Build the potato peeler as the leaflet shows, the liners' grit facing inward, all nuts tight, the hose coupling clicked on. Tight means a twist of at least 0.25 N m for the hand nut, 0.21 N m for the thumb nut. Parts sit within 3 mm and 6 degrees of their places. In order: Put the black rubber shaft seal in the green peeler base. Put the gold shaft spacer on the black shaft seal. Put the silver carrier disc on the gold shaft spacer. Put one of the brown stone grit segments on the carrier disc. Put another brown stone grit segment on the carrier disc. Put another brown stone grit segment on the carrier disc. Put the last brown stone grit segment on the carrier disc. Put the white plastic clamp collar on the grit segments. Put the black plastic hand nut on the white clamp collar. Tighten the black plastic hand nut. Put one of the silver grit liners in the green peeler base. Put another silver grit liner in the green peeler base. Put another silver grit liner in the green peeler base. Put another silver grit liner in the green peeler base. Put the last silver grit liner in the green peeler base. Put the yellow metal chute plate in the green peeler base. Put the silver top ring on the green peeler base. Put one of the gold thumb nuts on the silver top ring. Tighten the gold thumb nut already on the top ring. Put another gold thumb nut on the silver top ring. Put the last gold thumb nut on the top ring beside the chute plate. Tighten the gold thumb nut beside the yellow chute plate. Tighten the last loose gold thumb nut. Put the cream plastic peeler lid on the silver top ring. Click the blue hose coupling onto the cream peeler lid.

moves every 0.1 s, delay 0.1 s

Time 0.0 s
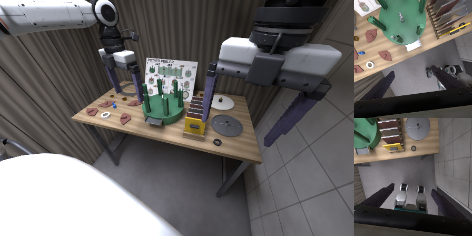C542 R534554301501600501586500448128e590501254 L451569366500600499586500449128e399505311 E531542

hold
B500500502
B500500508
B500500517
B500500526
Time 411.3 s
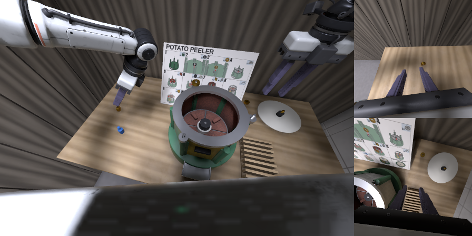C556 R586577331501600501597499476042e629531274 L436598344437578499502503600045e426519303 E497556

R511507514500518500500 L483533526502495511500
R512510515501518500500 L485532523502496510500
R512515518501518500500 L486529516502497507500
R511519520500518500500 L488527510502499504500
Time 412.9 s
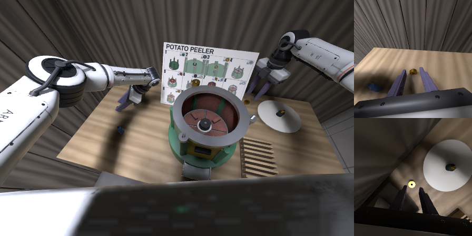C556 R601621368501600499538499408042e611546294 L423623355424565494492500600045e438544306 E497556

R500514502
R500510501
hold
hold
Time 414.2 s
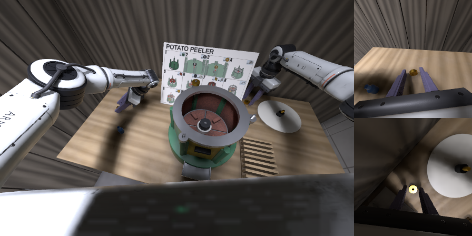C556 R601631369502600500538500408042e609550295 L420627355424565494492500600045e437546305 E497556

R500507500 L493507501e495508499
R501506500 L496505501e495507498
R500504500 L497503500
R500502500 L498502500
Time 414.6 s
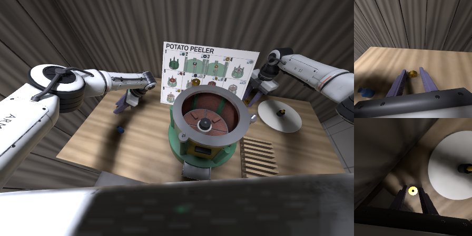C556 R601633369502600500538500408042e609551295 L418629355424565494492500600045e435548305 E497556

R500502500
hold
hold
R500501500500499500497 L500500500500500500497
hold
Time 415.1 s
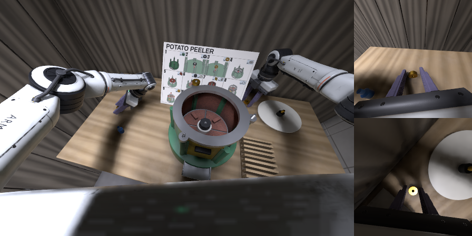C556 R601633369502600500538500408042e608551295 L418629355424565494492500600045e435549305 E497556

hold
L500499500500500500497
R500501500500500500497
L500500500500500500497
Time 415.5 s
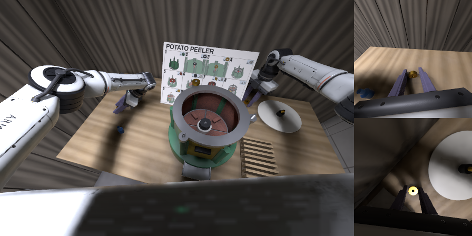C556 R601633369502600500539499408036e608551295 L418629355424565494492500600039e435549305 E497556

R500501500500500500497
L500501501500500500497
R500501500500500500497
L501500500500500500497
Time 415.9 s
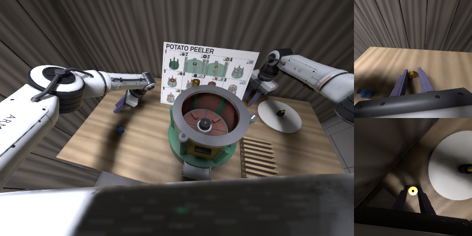C556 R601633369502600500539499408030e608551295 L418629356424565494492500600033e435549305 E497556

R500501500500500500497
L500500500500500500497
R500501500500500500497
L500500500500500500497
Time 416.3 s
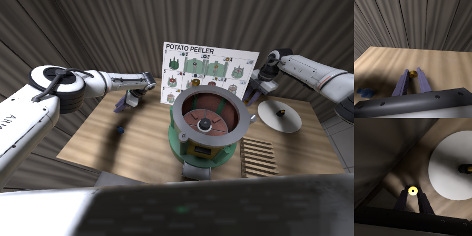C556 R601633369501600500539499408029e608551295 L418629355424565494492500600028e435549305 E497556

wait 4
L500499500500500500497
hold
R500500500 L500499501
R500499500 L500498501
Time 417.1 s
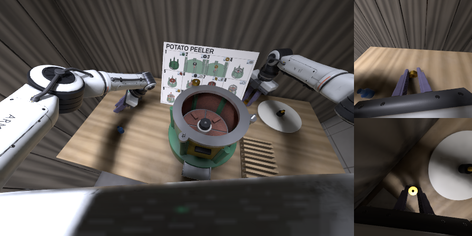C556 R601633369501600500539499408029e608551295 L418629355424565494492500600027e435548305 E497556

R500498500 L501498500
R500496501 L500498500
R500496501 L500498500
R500497500 L500497501
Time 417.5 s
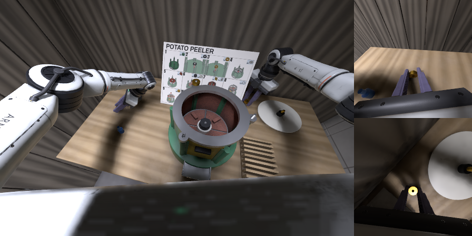C556 R601632369501600500539499408029e609551295 L418628355424565494492500600027e435548305 E497556

R500498500
hold
hold
R500494500 L500495500
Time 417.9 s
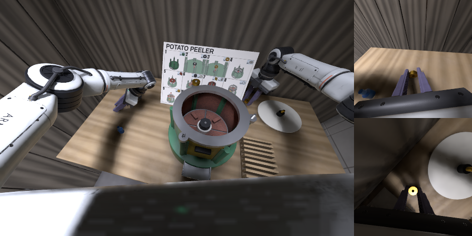C556 R601632369501600500539499408029e609550295 L418627356424565494492500600027e435548305 E497556

R500488499 L500490500
R501485498 L500486500
R502485498 L501485499
R501484498 L501481499500500499500
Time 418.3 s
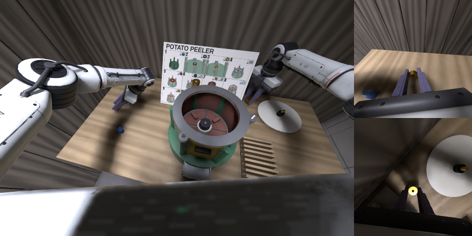C556 R602626368502600500539500408029e611548294 L418622356424565494492500600027e433544305 E497556

R500482498 L503479498499501498500
R499478495500497500500 L507478494499501495500
R498475491500495500500 L512479490498501491500
R496475489500492500500 L515480487498502490500e479476495
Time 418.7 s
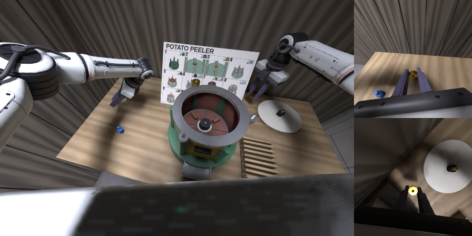C556 R601616366502600501542500409029e614544292 L421613353430571495494502600028e426535304 E497556

R495478486499490500500 L516482486498503490500e481476494
R495480485499489500500e511490490 L517482486498503489500
R496480485500488501500 L516483486498502489500
R496478486500488501500 L516482487498502489500
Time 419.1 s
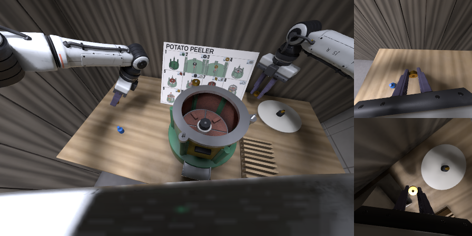C556 R599606359501600501559500419029e620540287 L429604346443582496500505600027e417526302 E497556

R496480485499489500500 L516483486498503490500
R495480485499489500500 L516482487498503490500
R496480484500489500500 L516482487499503489500
R496480485500489500500 L516482487499503489500
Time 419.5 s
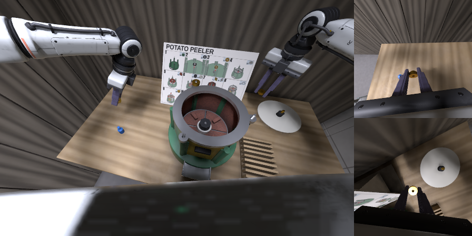C556 R597597352502600501572500430029e624537282 L436596341457590498506506600027e409521298 E497556

R496480485499489500500 L517482487499503490500
R495481486499489501500 L517482487499503490500
R495480486499488501500 L516482487499503489500
R494481485499488500500 L516482487499503489500
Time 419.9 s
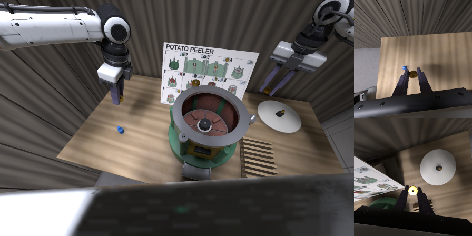C556 R595590346501600501582500442029e626535279 L442589336470595499512505599027e403518294 E497556

R494482486500488500500 L517483487499504489500
R494484486500488500500 L519483486499504490500
R494486486500488500500 L520483485498503490500
R494487488499488500500 L520484486498503489500
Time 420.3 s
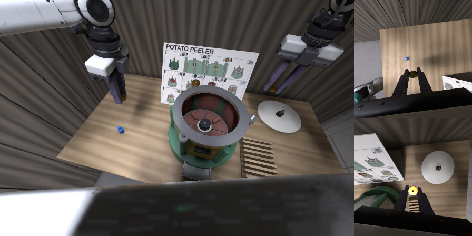C556 R593582339501600501592500460029e628533276 L451581329488599498519504598027e398516290 E497556

R493488489499488500500 L519486486498504489500
R492490489500488500500 L519487486498504490500e493497493
R493492489500488500500 L520488484498504490500e494497494
R492494489499488500500 L521488484497503490500
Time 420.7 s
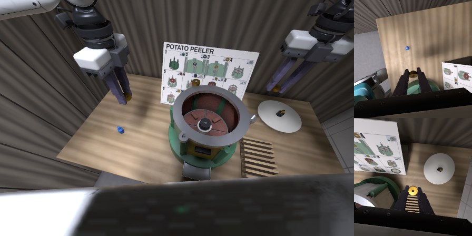C556 R590578335501600501597499476029e629532275 L459575323501600496524503597027e395515287 E497556

R491495491499488500500 L521490484497503489500
R491496491500488500500 L521492485497504489500
R492495491500488501500 L521492484496504490500
R492496490500488501500 L521493484496504490500
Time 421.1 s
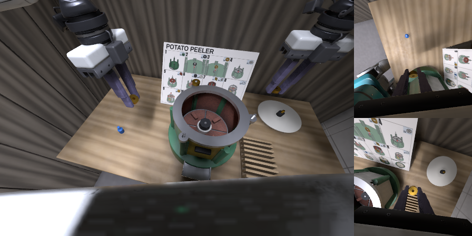C556 R586576331500600501600500494029e629531274 L468572316517598491530503595027e393517287 E497556

R492497490499488500500 L521495484496504490500
R492497491499488500500 L522496483496504490500
R492496491500488500500 L522496482496504490500
R492496490500488500500e501496498 L522496482496503490500
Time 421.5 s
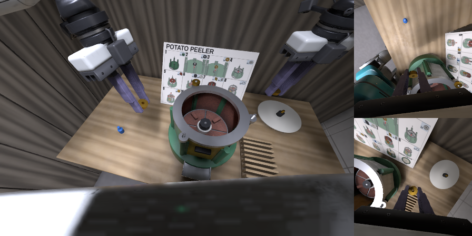C556 R583574326500600501599500513029e629531274 L478570309530594484537504593027e393520287 E497556

R491495491500489500500e501495498 L522496483496503490500
R492496491500489500500 L522496484496504490500
R492496491500488500500 L522495484496504490500
R492496492500488500500 L522494484496503489500
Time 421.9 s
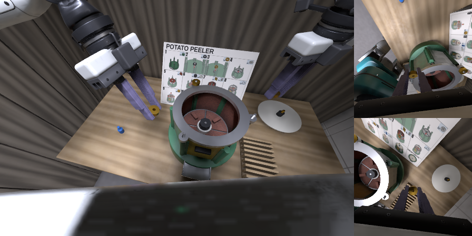C556 R580573322500600501595499530029e629530273 L487568302543587477542503591027e393523287 E497556

R491496491499488500500 L522495483496503489500e500507501
R492496491499488500500 L523496483497503490500
R492496491500488500500 L523497484497503490500
R492496491500488501500 L521502486498502493500
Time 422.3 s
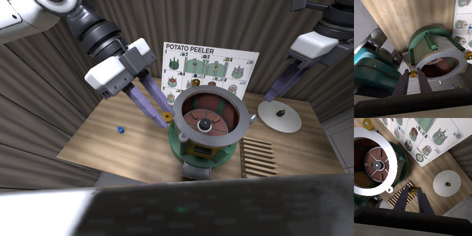C556 R576571319500600501588499547029e629529274 L497566294554579471547501588027e393527288 E497556

R492496491500488501500 L519508489499501496500
R493496491500488500500 L516510492
R492496491500488500500 L512510494
R491496492500488500500 L508508496500500499500
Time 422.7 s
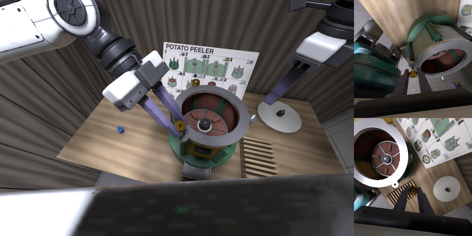C556 R573569315499600501578500563029e629529274 L504570291557577469548500588027e396529291 E497556

R492495492500488500500 L506506497
R492495491499488500500
R492496491499488500500
R492496491500488500500
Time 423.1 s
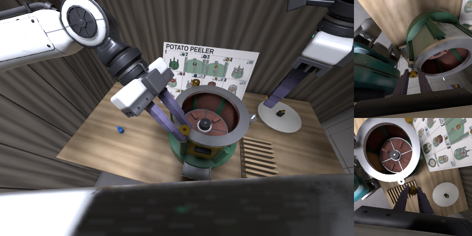C556 R569567311499600501563500578029e628528276 L506572290557576469548500588027e397530292 E497556

R491497491500489500500
R488502490500491500500 L500500500
R486507490500494500500
R486509492500497500500
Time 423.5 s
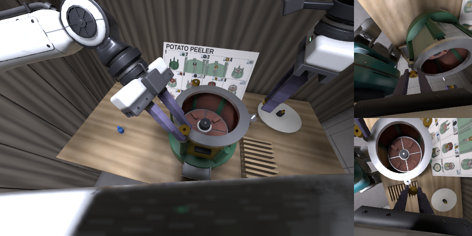C556 R565568307500600501554499584029e627528278 L506572290557576469548500588027e397530292 E497556

R488510494
R491508495e499499502
R494506497
R496503499500500501500
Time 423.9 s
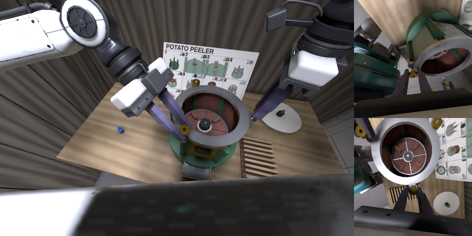C556 R560572305500600501553499585029e625528279 L506572290557576469548500588027e397530292 E497556

hold
R500499500
hold
hold
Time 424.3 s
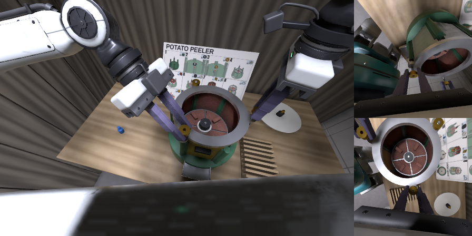C556 R560572305499600501553500585029e625529279 L506572290557576469548500588027e397530292 E497556

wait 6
R501501500 L500501500
R501502500 L500501499
R501502500 L500501499
L500501499
hold
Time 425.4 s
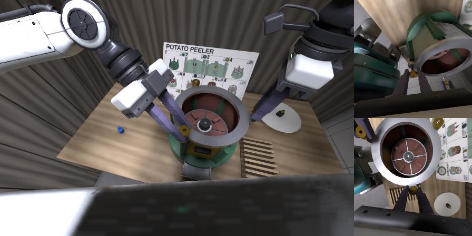C556 R560573305499600501553500585029e626529279 L506573290557576469548500588027e397530292 E497556

hold
R501500500
hold
R500500500
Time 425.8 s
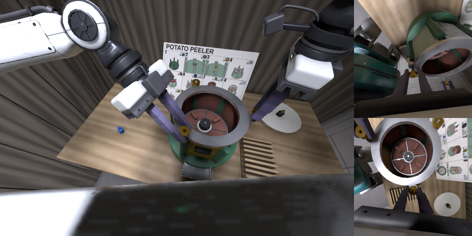C556 R561573305499600501553500585029e626529279 L506573289557576469548500588027e397531292 E497556

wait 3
R500501500 L501501500
R500502500
R500502500 L500502500
R500502500 L500502500
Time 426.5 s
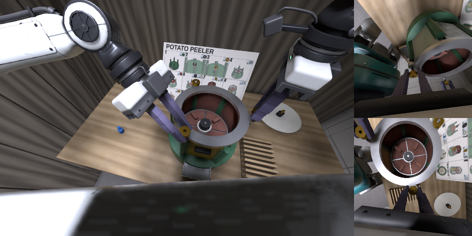C556 R561573305499600501553500585029e626529279 L506573289557576469548500588027e397531292 E497556

R500503500 L500503499
R500504500 L500503499
R500504501 L500504499
R500502501
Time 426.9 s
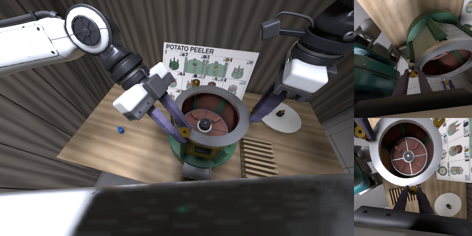C556 R561575305499600501553500585029e626530279 L506575289557576469547500588028e397531292 E497556

L500502500
hold
R500501500500500500497
hold
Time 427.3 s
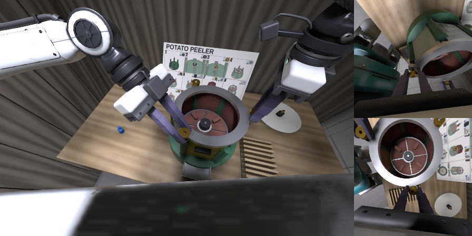C556 R561575305499600501553500585029e626530279 L506575289557576469548500588027e397532292 E497556

R501500500
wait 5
R500500501
R501502500 L500501500
R501503500 L500502500
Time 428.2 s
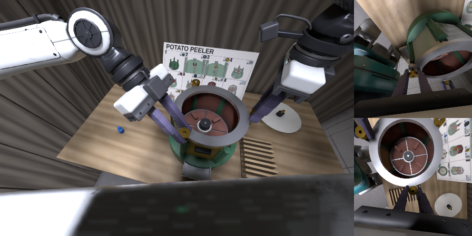C556 R561576305499600501553500585029e626530278 L506575289557576469548500588027e397532292 E497556

R501503500
R501503500 L501502500
R501503500
R501503500 L501503500
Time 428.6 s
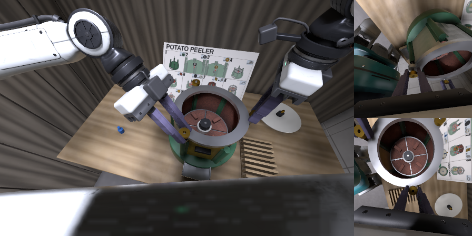C556 R561577305499600501553500585029e627531278 L506575289557576469548500588027e397532292 E497556

hold
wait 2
R501501501 L501502500
R501502501 L501501500500500501512
L501500500
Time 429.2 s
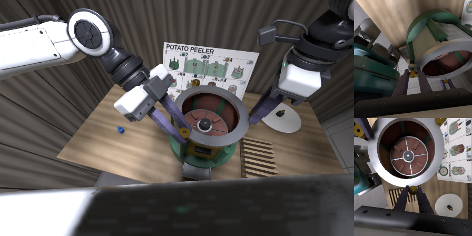C556 R561577305499600501553500585029e627531278 L506575290557576470547500588027e397532292 E497556

hold
hold
hold
R501502501500500499497
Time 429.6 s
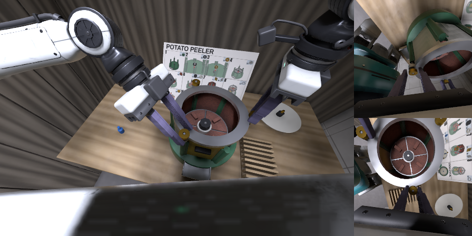C556 R561577305499600501553500585029e627531278 L506575289557576469548500588039e397532292 E497556

hold
hold
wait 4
L500500500500500501500
L500500500501500503500
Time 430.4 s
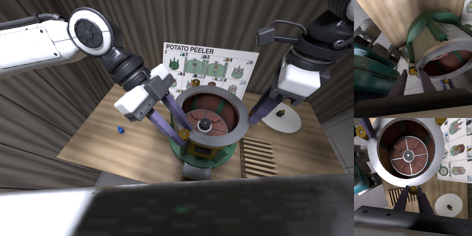C556 R561577305499600500553500585029e626531279 L506575289557577469548500588039e397531292 E497556

L500500501503500506500
L500500501504500508500
L500500500505499510500
L499500501506499511500
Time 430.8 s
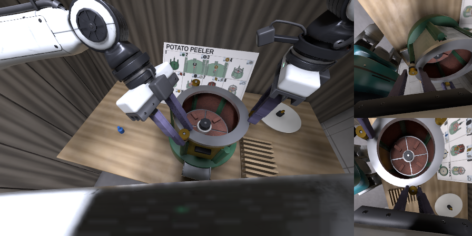C556 R561577305499600500553500585029e626531279 L506575289548584474547500588039e402525295 E497556

L500500501507500513500
L500500501507499514500
L500501501507499514500e526472504
L499502501507499513500e527473503
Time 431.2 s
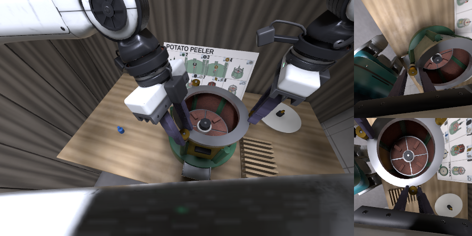C556 R561577305499600500553500585029e626531279 L506575290530594484546500589039e413513297 E497556

L499501501507500513500
L499501501507500513500
L500501500506499512500
L500501501505499510500
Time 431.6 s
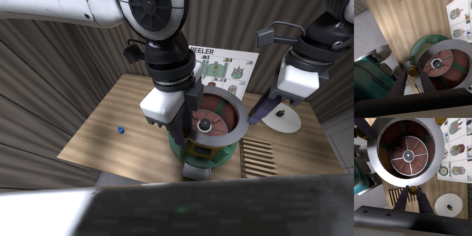C556 R561577305499600500553500585029e626531279 L506576290511599494545500589039e425505298 E497556

L499501501504500508500
R501501501500500500497 L499501501504500506500
L501501500502500504500
L501501500501500502500
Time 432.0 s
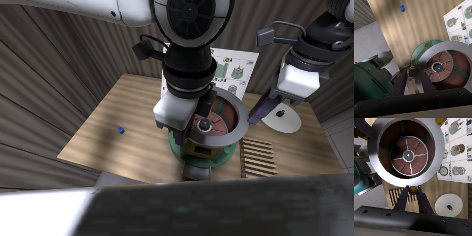C556 R560577305499600500553500585029e626531279 L506576290501600499545500589039e432501298 E497556

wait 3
L500500500500500500497
hold
L500500501
hold
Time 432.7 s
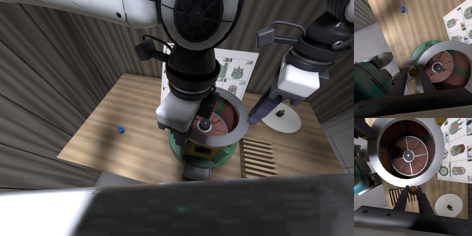C556 R561577305499600500553500585028e626531278 L506576290501600500545500589039e432501298 E497556

hold
L500501500
hold
L500500500500500500497
hold
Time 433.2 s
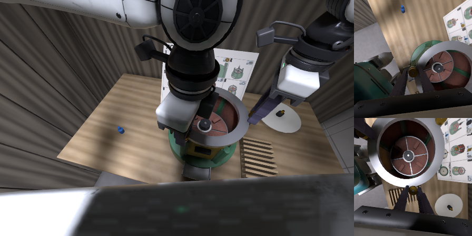C556 R561577305499600500553500585028e626531278 L506576290501600500545500589033e432501298 E497556

L500500501500500500497
hold
L500500500500500500497
hold
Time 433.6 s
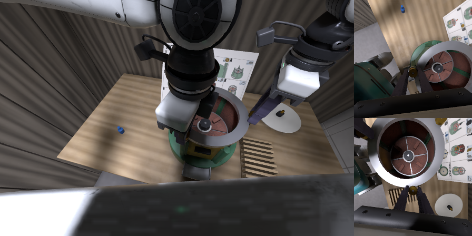C556 R561577305499600500553500585028e626531278 L505576290501600500545500589028e432501298 E497556

L500500500500500500497
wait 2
L500501500499500500497
hold
L500502500
